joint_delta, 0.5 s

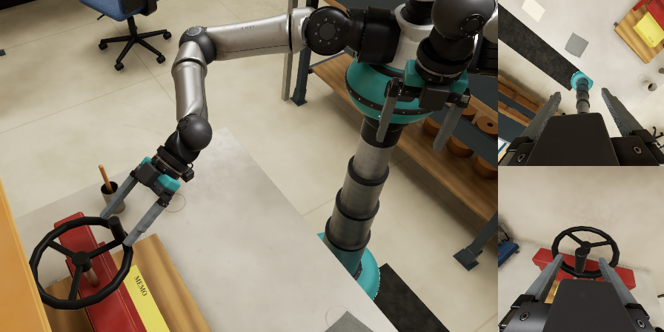R joints 29 79 -33 105 -155 60 -109, 499 -502 1279, 72 -49 -50, -56 -83 0, 71. L joints 129 15 -90 86 127 -102 74, 339 -14 1471, 0 0 -100, 0 -100 0, 80. Torso joints 506. Camera 879 -161 1988, -63 -14 -77, -22 97 0

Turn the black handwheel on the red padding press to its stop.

R502496499495499498496494 L500500500499500500500500
